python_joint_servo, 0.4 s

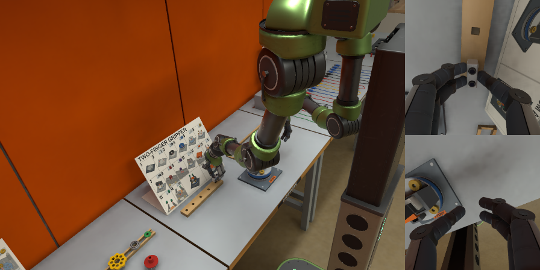R joints 33 -12 102 39 -98 81, 362 -321 952, 0 0 -100, -35 -94 0, 20, tips 0 -19 146, 12 18 146, -12 18 147. L joints -30 16 54 -30 -37 -132, 542 -4 859, 0 -1 -100, 100 -1 0, 12, tips 0 14 146, 12 -15 146, -12 -14 147. Torso joints 844. Base. Camera -219 866 1883, 57 -61 -56, -77 -63 -10
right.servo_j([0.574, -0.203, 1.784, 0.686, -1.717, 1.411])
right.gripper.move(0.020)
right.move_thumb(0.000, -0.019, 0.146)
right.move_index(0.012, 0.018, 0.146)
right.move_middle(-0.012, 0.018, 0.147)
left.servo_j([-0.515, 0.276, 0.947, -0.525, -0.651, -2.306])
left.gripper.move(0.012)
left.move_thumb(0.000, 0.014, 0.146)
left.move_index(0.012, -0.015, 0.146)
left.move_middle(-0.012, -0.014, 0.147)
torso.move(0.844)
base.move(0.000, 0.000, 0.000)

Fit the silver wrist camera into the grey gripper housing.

right.move_thumb(0.000, -0.020, 0.145)
right.move_middle(-0.012, 0.018, 0.146)
left.servo_j([-0.670, 0.087, 1.471, -0.472, -1.019, -2.342])
left.gripper.move(0.000)
left.move_thumb(0.000, 0.007, 0.143)
left.move_index(0.012, -0.011, 0.145)
left.move_middle(-0.012, -0.006, 0.144)
